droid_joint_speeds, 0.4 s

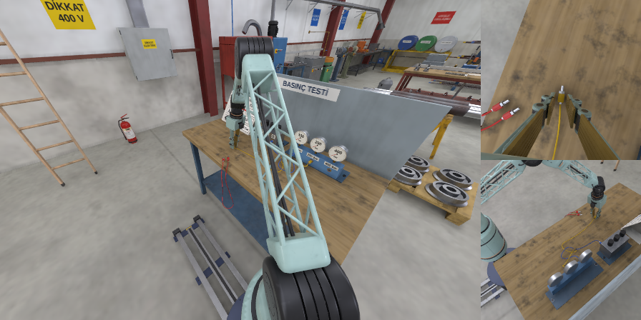R joints 31 54 76 7 45 -48, 873 -480 38, 11 3 -99, 20 -98 0, 29. Torso joints 155. Base. Camera 46 155 716, 60 -50 -62, -65 -76 0

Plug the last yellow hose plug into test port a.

[0.00, 0.03, 0.00, 0.00, -0.03, -0.01, 0.83, 0.000, 0.000, 0.000, 0.000]
